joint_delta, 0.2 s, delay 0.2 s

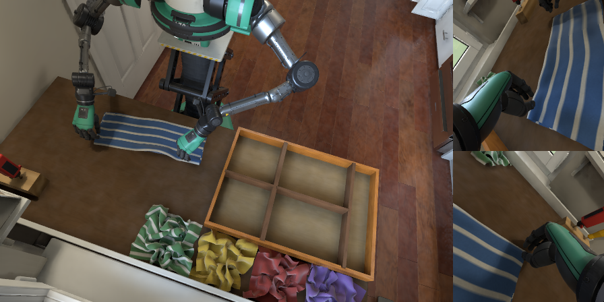R joints 13 47 -24 111 32 -59 24, 482 -240 790, 0 1 -100, 98 19 0, 8, tips 15 36 124, 21 58 125, 4 58 125, -12 58 121, -28 60 109. L joints 53 60 -76 115 49 -42 19, 433 129 791, 0 0 -100, -73 68 0, 8, tips 15 -36 124, 21 -58 125, 4 -59 125, -13 -59 122, -28 -60 109. Torso joints 265. Base. Camera 901 366 1764, -47 -8 -88, -30 95 7

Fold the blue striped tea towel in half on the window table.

R531452496514421414593499t500500500i500500500m500500500r500500500l500501500 L567474487443707495240500t500500500i500501500m500500500r500500500l500499500
